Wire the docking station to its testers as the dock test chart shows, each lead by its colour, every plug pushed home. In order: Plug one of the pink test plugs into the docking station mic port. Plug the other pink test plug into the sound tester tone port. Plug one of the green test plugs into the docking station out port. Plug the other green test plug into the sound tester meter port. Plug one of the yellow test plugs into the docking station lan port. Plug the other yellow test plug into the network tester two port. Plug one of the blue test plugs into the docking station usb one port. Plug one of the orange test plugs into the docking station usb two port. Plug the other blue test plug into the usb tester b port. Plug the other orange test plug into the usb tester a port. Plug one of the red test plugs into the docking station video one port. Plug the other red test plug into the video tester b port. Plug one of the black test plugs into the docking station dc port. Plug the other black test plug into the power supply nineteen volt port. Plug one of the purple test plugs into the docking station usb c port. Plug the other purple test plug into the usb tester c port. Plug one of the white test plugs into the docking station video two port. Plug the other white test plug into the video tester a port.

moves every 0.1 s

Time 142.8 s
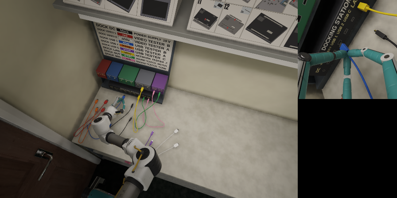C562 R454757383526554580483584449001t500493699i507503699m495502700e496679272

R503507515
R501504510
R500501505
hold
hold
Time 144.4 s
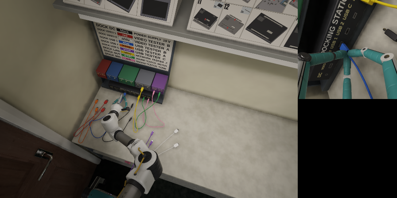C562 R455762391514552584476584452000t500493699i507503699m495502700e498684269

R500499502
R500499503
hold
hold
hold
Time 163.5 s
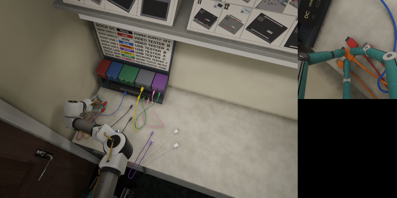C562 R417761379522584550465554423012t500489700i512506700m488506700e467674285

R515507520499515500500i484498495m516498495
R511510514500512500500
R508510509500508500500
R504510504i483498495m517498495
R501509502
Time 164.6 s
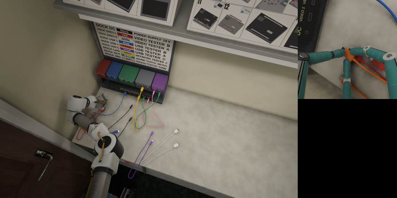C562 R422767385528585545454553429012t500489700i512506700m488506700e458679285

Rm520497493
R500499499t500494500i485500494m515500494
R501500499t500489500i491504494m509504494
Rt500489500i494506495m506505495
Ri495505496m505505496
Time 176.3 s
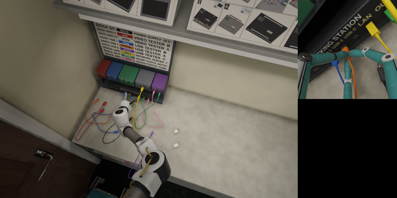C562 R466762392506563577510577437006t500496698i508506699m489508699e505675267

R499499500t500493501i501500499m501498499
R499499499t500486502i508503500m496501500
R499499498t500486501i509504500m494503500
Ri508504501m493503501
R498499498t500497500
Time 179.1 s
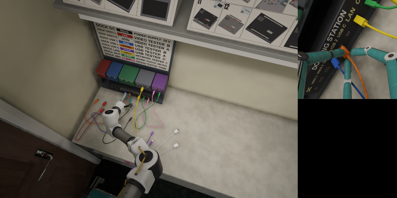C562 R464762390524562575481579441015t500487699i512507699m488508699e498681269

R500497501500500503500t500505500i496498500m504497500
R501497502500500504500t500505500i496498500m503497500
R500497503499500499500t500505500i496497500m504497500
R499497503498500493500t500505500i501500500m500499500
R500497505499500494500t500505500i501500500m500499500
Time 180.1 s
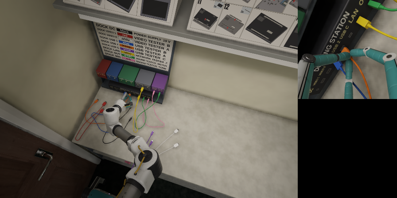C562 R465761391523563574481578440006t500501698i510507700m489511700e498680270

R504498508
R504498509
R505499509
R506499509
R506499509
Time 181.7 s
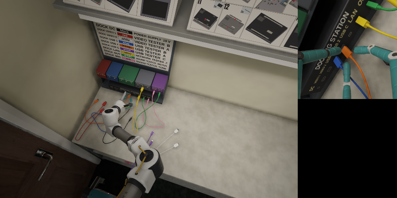C562 R464759389523562575481578441029t500480699i518510699m480509699e499679270

R495487491m501500500
hold
hold
hold
R500503502501500499500t500502500i498499500m503499500
R500507503502500499500t500504500i496498500m504498500
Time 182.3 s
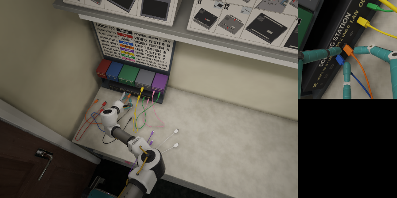C562 R463757388524562575481578441028t500480699i518510699m482510699e500678269

R500510503502500499500t500500501i500500501m501500500
R499509503t500508498i491495497m510495497
R499507502t500502500i498499500m501500500
R499506502t500506498i493496498m507496498
Rt500497501i503502502m496502502
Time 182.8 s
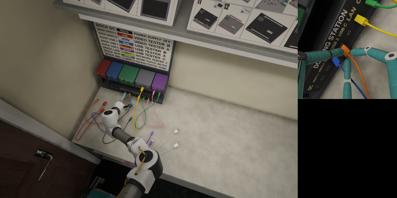C562 R464761389524561576481579442014t500486699i512507698m489507698e498681269

hold
hold
hold
R499499500t500503500i497498500m503498500
R499500500t500505500i495497500m505497500
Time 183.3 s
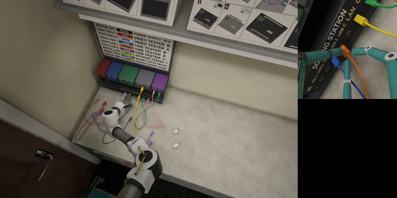C562 R464762390524561576481579442016t500486699i512507700m488507700e498682269

Rt500505500m505497500
Rt500505500i495497500m505497500
Rt500505500i495497500m505497500
Rt500505500i495497500m505497500
Rt500505500i499499499m502499499
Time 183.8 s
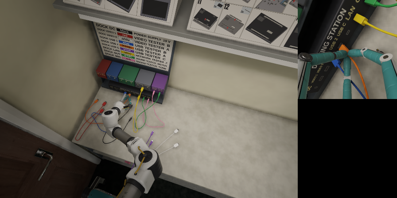C562 R464762390524561576481579442003t500493699i507504700m493504701e498682270

Rt500505500i499500499
Rt500505500
Rt500503499i495497498m506496498
Rt500505498i492494497m509494497
R500499500500500501500i491494497
R501498501500500503500
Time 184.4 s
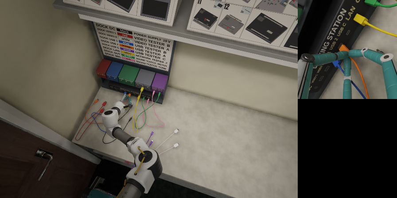C562 R464762390524561576481579442000t500497700i507504700m493504700e498682269

R502497503499500505500
R501497505498500499500
R500496506497500493500
R501496507498500494500t500504498m510494496
R504496507500500500500
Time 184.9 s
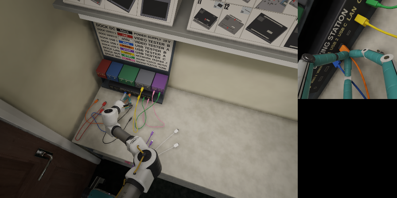C562 R464762390525563574483578439001t500498699i507506700m493506701e497680271

R505497507
R506497508502501502500
R505497509
R505496510
R505496511
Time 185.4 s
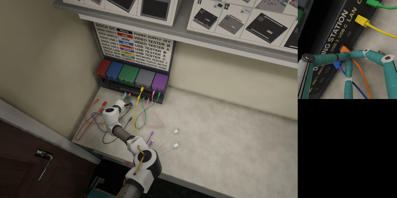C562 R464762391523564574481577440003t500500698i507509700m491509701e497680270

R506496512
R506497513m511489496
R507497513
hold
hold
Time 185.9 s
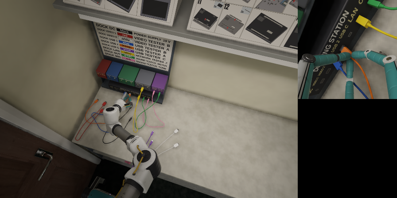C562 R465762392523564573480577439007t500501698i507512701m491512701e497680271

hold
R504497508t500498500i492489497m510488496
R501498504t500490501i499493498m503492497
R500499500t500482502i507498499m495497498
R499500497t500482502i510500500m492499499
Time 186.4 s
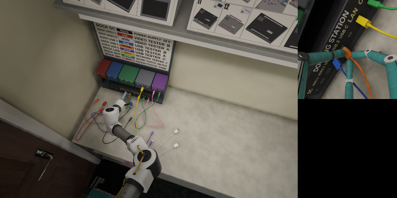C562 R465762391523564574481577440012t500490699i508511699m490511700e497680271

R498497495i512500501m490499500
R496493492i507500500m491500500
R494487490i502499500
R493485490m498500500e507490499
R493488493i499500500m502500501
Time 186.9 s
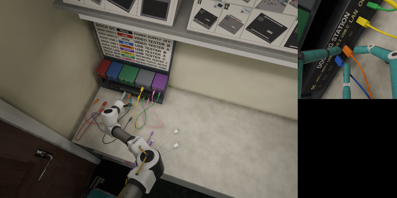C562 R464758389524562574481578441031t500479700i519510700m479510699e499679270

hold
Rm502500500
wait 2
R501503501t500502499i498499499m502500499
R502506503t500510497i489494496m511494496
R503509504t500503500i498499500m502499500
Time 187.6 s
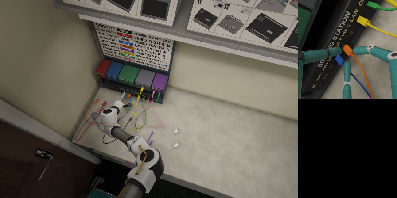C562 R463758388524562574481578441026t500481699i517510699m483510699e499678270

R501508504501500500500t500504499i495497499m505497499
R500507502t500513496i483490494m516491494
R499505501t500503499i497498499m503498499
Rt500494502i507504503m493504503
Rt500491503
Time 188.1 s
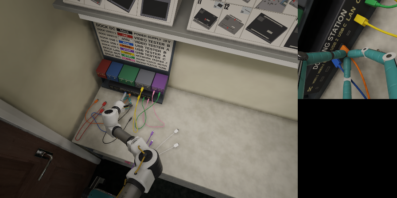C562 R464762390524562575480578441009t500488698i509505697m491505697e498681270

R499499499
hold
hold
Rt500504500i496498500m503498500
R500498499499500500500
Rt500505500i496498500m504498500
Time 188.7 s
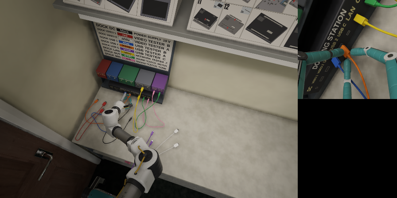C562 R464762390524562575480578441013t500487699i511506699m488507699e498681270

R500497500t500504500i496498500m504498500
Rt500504500i496498500
Rt500505500i496498500m504498500
Rt500504500i496498500m499500500
Rt500505500i496497500m499500500
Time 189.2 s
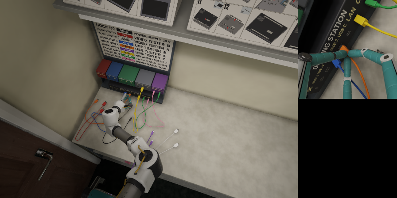C562 R464761390524563574480578440003t500494699i506504700m492505700e498680270

R500498501t500505500i495497500
R500498502t500505500i500499500
R501497504501500501500t500506500
R502497505501500502500t500504498i494494497m505497498
R503497505500500499500t500504497i491492496m506495497
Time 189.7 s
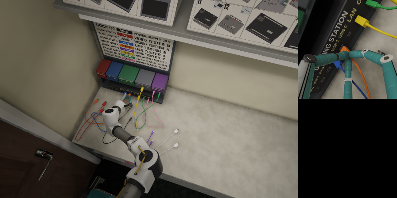C562 R464761390523563575480578441002t500499700i506507700m491507699e498680270

R502497505499500496500m506494498
R502496506t500504498m506494498
R502496506501500499500t500504499i492491497
R503496506501500501500
hold
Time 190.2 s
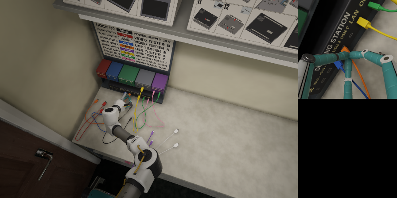C562 R465760391524563574481578440001t500499699i504507700m492507699e498679270

R503497504
hold
hold
hold
R502499504
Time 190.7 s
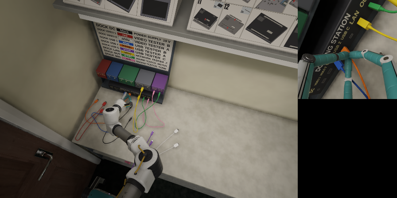C562 R465760391523563574481577440001t500499699i504507700m492507699e498679270

R502500505
R503500506
R504500508
R504500509
R505499510
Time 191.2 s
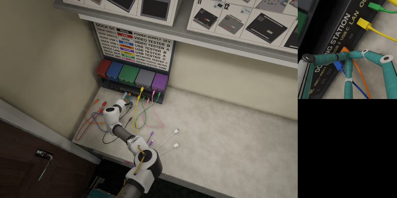C562 R465760391523563574481577439001t500499699i505507700m493508698e498679271

R505498512
R506498512
R505498512
hold
hold
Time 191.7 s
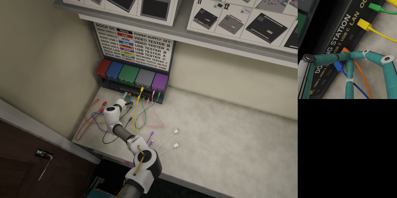C562 R466760392523564573481577439003t500500699i505509700m493510698e497679271

hold
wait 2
R502500507t500502499i492489497m505491499
R499502503t500496500i496492498m501493500
R497503499t500487501i506497499m495497501
R495502497t500481501i512502499m489501501
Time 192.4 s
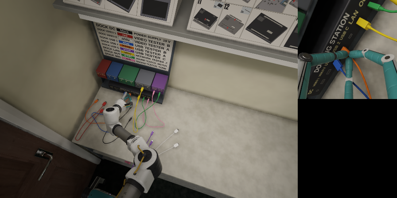C562 R465761391523563574481577440006t500491699i507506699m493508698e497680271

R495498495i513504500m488503502
R495493492m488503502
R495487489t500498500i502501500m497501500
R494484489
R495487493m501500500
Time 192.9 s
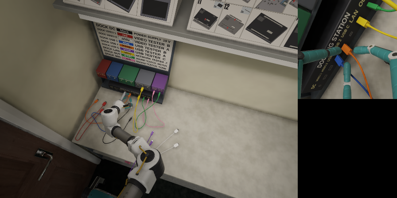C562 R463758388523563574481578440029t500480700i518510699m482510699e500679270

hold
R498497499
hold
hold
R500504502504500499500t500504500i496498500m504498500
R502510505507500498500t500509497i490494497m511493496
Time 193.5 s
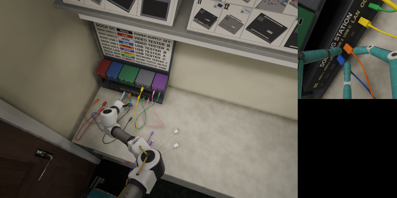C562 R463757388524561576481579442023t500482699i516509699m484509700e500678269

R502514506t500502500i499500500m502499500
R501511505504500499500t500504499i495497499m506497498
R500508504t500512496i485492494m515492494
R499506502t500499501i501501501m498501501
R500504501i507504503
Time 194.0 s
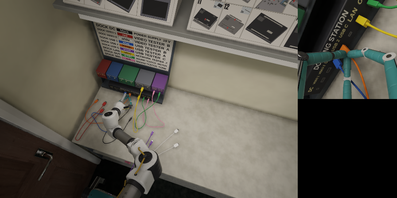C562 R464762391525557578482582446007t500489698i508505697m492505697e497684269

Rt500492503
hold
hold
Rt500503500i498499500m502499500
Rt500505500i496498500m504498500
Rt500505500
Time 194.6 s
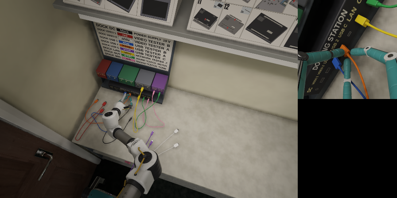C562 R464762391525557578482582446014t500487700i512507699m489506699e497684269

Rt500505500i496498500m504498500
Rt500505500i496497500m504498500
Rt500505500i496497500m504498500
Rt500502500i496497500m504498500
Rt500500499i499500500m504498500
Rt500502499i498499499m501499499
Rt500507498i493496497m506496497
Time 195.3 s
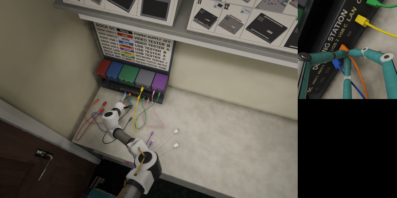C562 R464762391525557578482582446003t500492700i508505700m494504700e497684269

hold
R499499500
Rt500504499
R501497502497500504500e502492503
R502495504495500506500
R502494506493500501500
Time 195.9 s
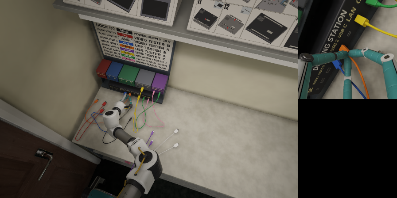C562 R464762391523560577479580444001t500496699i507505700m494505700e498682269

R501495507494500494500i493495497m507495497
R501496507497500494500t500503499
R502497507500500499500
R504497508
R505498509502500502500
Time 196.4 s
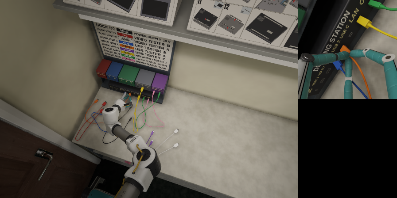C562 R465761392524563574482577439003t500498698i508508700m493507700e496679271

R504498509
R504498509
R504497509501501500500i491491497
hold
hold
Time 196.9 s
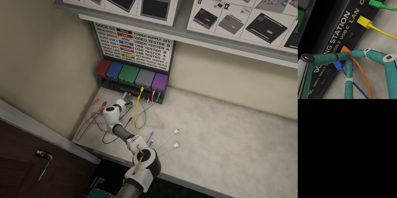C562 R465761392523564574480577439004t500499698i508510700m493509700e496679271

hold
R502498504m507491497
R500499501t500495501i496493498m503493498
R499500498t500487501i504497499m496498499
R497499496t500483501i509501499m491501499
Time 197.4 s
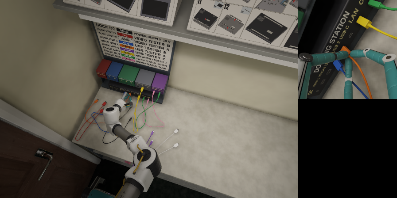C562 R465761392523563574480577440007t500493699i508508699m492507699e497680271

R496497493t500487500i510503500m490503500
R495494491t500493501i508503501m492503501
R494488490i502501501
R494485491m499501500
R495488494i499500500
